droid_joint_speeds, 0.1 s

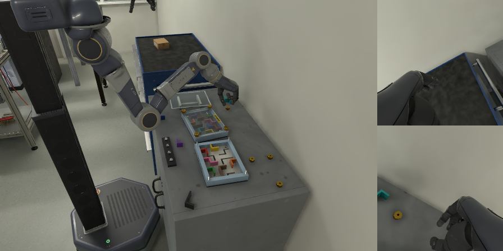R joints 17 28 -25 91 -12 -81 30, 577 -244 90, 7 -8 -99, 91 -39 9, 11, tips 15 28 125, 15 65 125, 6 43 74, -10 40 66, -21 39 60. L joints 79 94 -46 114 90 -98 34, 398 311 383, 0 0 -100, -100 0 0, 96, tips 15 12 123, 21 -106 124, 4 -106 125, -13 -107 122, -28 -104 102. Torso joints 690. Base. Camera 17 -979 643, 36 72 -60, 90 -44 0

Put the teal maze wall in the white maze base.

[-0.62, 0.58, -0.16, -0.87, -0.31, -0.10, 0.55, 0.89, 0.000, 0.000, 0.000, 0.000, 0.000, 0.000, 0.000, 0.000, 0.000, 0.000, 0.000, 0.000, 0.000, 0.000, 0.000, 0.00, 0.00, 0.01, 0.00, 0.00, 0.00, 0.00, 0.00, 0.000, 0.000, 0.000, 0.000, 0.000, 0.000, 0.000, 0.000, 0.000, 0.000, 0.000, 0.000, 0.000, 0.000, 0.000, 0.000, 0.000, 0.000, 0.00]
